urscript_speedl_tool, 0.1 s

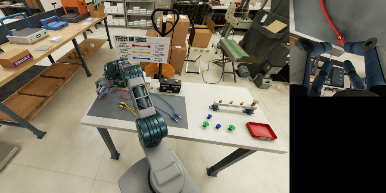R -346 646 675, -54 84 -5, -36 -28 -89, 39, tips 0 -29 158, 29 0 157, 0 29 157, -29 0 157. Base. Head -27 46. Camera 706, 0 72 69, 100 0 0

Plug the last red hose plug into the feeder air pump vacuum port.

speedl(in_tool([0.045, -0.012, 0.079, -0.18, -0.12, -0.28]), a=5)
rq_move(192)
set_thumb([0.000, 0.000, 0.000])
set_index([0.000, 0.000, 0.000])
set_middle([0.000, 0.000, 0.000])
set_ring([0.000, 0.000, 0.000])
set_base([0.000, 0.000, 0.00])
set_head([0.00, 0.00])
